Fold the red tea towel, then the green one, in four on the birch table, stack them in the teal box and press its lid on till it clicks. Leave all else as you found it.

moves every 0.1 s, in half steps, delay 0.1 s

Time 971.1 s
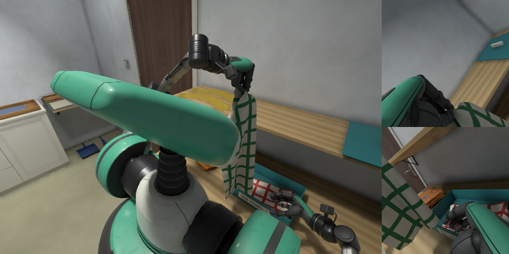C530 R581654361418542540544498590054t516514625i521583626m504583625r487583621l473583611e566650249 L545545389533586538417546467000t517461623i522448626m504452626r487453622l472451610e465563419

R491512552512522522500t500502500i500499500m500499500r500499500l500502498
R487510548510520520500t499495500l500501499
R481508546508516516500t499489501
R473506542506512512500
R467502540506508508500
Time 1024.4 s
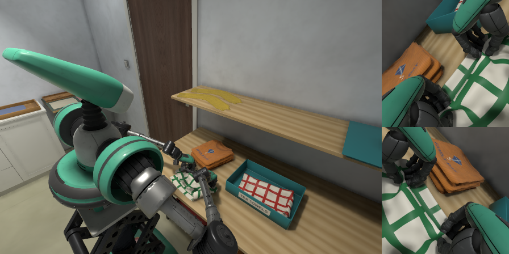C530 R520693415501600502544498590000t518539620i522553624m504554624r487552622l472554610e516628309 L496692443502600500404502472002t517461620i521446622m504442622r488443621l472440610e394636472

Rt501518493i498484494m501491497r500495500l500496499 Lt501486495i499512497m500507499r500504500l500505500
Rt501519492l500496500 Lt501484494i499514496m500506499r500505500l500505500
Rt501520492i499482493m501491497r500497499 Lt501482493i498515495m500507498r500505500l500505500
Rt500521491m501491497 Lm501507498r500504500l501505500
Rt500522491i496482493 Lt502480492i499516494m501508498r500504500
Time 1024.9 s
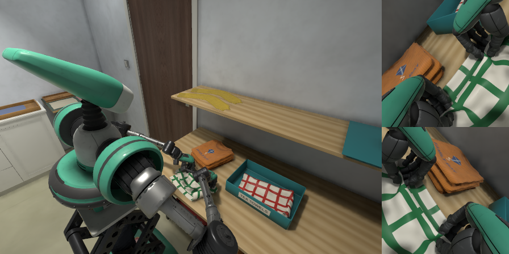C530 R520693415501600502544498590000t519537622i524551625m505551625r487547621l472549609e516627309 L496692443502600500404502472000t516462621i519447624m504447623r488450621l472448610e394635472

Rt499524490m500491496 Lt502479492l500503500
Rm500491496 Lt502478491i499517494m500508497r500503500
Rt500526489i495483492m500490496 Lt500476490m500509497
Ri495482492 Lr500501500
Lt500475489i495517492
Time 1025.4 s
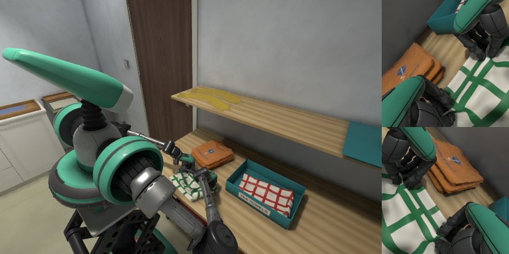C530 R520693415501600502544498590000t519537623i523550626m504550625r487547621l472549609e516628309 L496692443502600500404502472000t518463622i524449626m504449625r488453622l472451610e394635472

Rt500527488i496481491m501490495 Lt501474489i495518492m501509496
Ri496480491m501489496
Li497519492
Lm500510496
Rt501529487 Lt501473488i496520491
Rm502490495
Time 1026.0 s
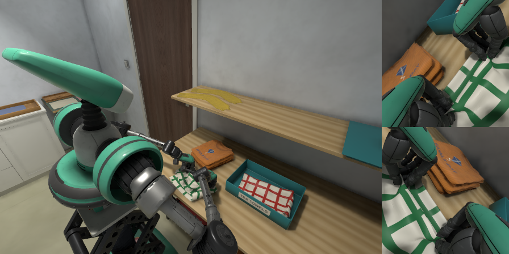C530 R519693415501600502543498590000t518536623i522549625m503548626r487547621l473549609e516628309 L496692443502600500404502472000t518463623i520448626m505450625r488453622l472451610e394635472

Lm500510495
hold
hold
Lt501472488i497521491
hold
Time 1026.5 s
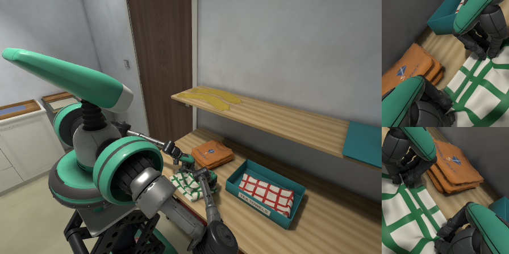C530 R520693415501600502544498590000t520536623i523550626m508548625r487547621l473549609e516628309 L496692443502600500404502472000t518463623i521448626m502451625r488453622l472451610e394635472

R498514496t499529488i496481491 L494516502t501472488
R498512496t499528488 L494514502m503510496
R498510494 L494512500
R498504494t499527488 L490508498t500473488
R496502492 L488504494
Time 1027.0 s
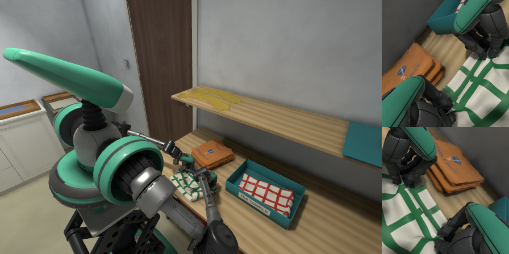C530 R519692415501600501544499590000t520537624i522550626m508548626r487547621l473549609e516627309 L495691443502600500404502472000t519464623i523449626m507451626r488453622l472451610e393635472

R496500492i497481491m497491495 L484502492
R494498490 L482502488i496520491
R494500490 L480502486
R492500490 L478502484t500473489
R492500488t500526489 L476502484e488498502
